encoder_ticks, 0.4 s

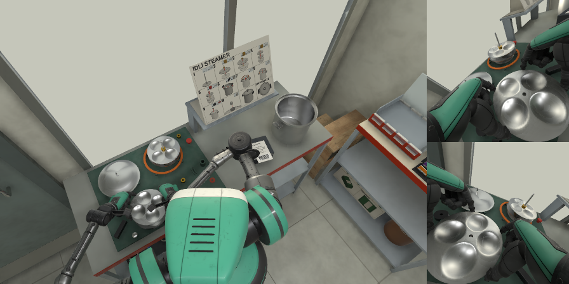R joints 94 23 -98 130 41 -92 124, 375 59 86, 6 25 -97, 98 -17 1, 63, tips 12 -7 124, 15 99 125, 6 43 74, -10 40 66, -22 39 59. L joints 72 83 -74 129 85 -44 19, 419 183 87, -12 -23 -97, -86 51 -2, 63, tips 12 7 124, 14 -100 125, 7 -43 74, -10 -40 66, -21 -39 59. Torso joints 230. Base. Camera -116 91 1252, 46 -28 -84, -52 -86 0
3114,2305,935,3525,2514,997,3455,63,12,-7,124,15,99,125,6,43,74,-10,40,66,-22,39,59,2873,2993,1204,3516,3011,1547,2262,63,12,7,124,14,-100,125,7,-43,74,-10,-40,66,-21,-39,59,230,0,0,2048

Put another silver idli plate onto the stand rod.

3186,2381,1038,3517,2645,992,3369,47,22,-1,125,15,98,126,6,44,73,-10,40,65,-21,40,59,3005,2864,1227,3432,3076,1415,2283,48,21,2,125,16,-96,126,7,-44,74,-10,-40,66,-21,-39,59,230,0,0,2048
